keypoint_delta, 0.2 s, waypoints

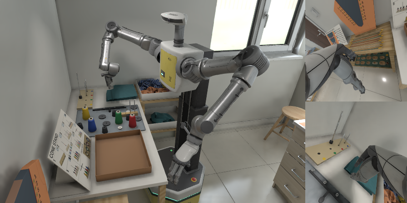R -345 753 1595, -5 100 7, -45 -9 89, 12, tips 15 30 135, 16 71 135, 7 47 79, -11 44 71. L 133 735 686, 0 100 0, 67 0 74, 104, tips 9 10 133, 25 -112 135, 6 -113 135, -11 -113 131. Base. Camera 948, 1 49 87, 100 -2 0

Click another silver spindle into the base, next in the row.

R576500441505500497501499504t500500500i500500500m500500500r499500499 L500500501501500498499499499 B500500500
